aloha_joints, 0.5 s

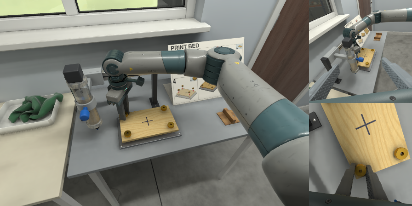R joints 85 15 -90 91 -95 88 -164, 611 1 55, 0 1 -100, -86 51 0, 27. L joints 23 66 29 130 -55 82 -10, 402 311 391, 37 -82 -44, -91 -41 0, 110. Torso joints 604. Base. Head -14 44. Camera 134 -17 573, 70 -17 -70, -24 -97 0
[0.406, 1.155, 0.515, 2.262, -0.953, 1.440, -0.171, 0.86, 1.492, 0.264, -1.572, 1.581, -1.652, 1.540, -2.855, 0.21, 0.604, 0.000, 0.000, 0.000, -0.243, 0.767]

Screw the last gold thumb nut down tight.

[0.406, 1.155, 0.513, 2.262, -0.953, 1.439, -0.171, 0.86, 1.478, 0.262, -1.552, 1.578, -1.666, 1.560, -2.135, 0.00, 0.604, 0.000, 0.000, 0.000, -0.242, 0.766]
